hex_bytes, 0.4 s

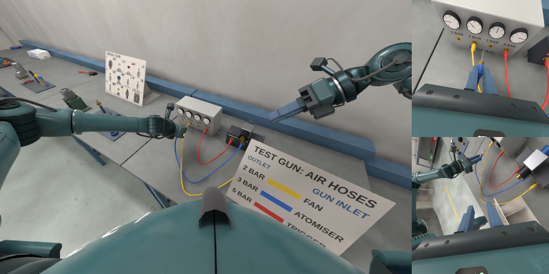R 192 240 299, -71 69 14, 65 57 50, 29. L -114 466 485, 29 71 65, 88 7 -47, 13. Base. Head 3 47. Camera 574, 0 73 68, 100 0 0

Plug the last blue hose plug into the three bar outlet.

800800800800800800BD17B98D1A527BE80783EFFF800800800800800
